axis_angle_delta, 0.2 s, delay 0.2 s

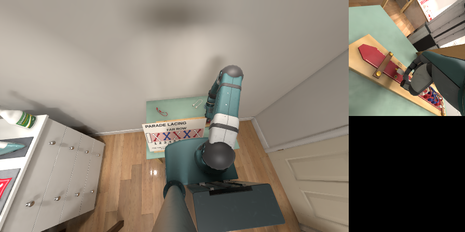R 412 -145 53, 2 18 -98, -99 14 0, 0, tips 18 38 107, 19 52 108, 7 44 65. Base. Head -6 63. Camera 3 167 965, 45 -4 -89, -10 -100 0

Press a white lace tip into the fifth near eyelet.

position: -0.2 0.6 1.2; rotation: 0.52 0.12 0.84 3.0; thumb: 0.0 0.4 -0.2; index: 0.1 -0.4 -0.2; middle: 0.0 0.0 0.0
base: 0.0 0.0 0.0
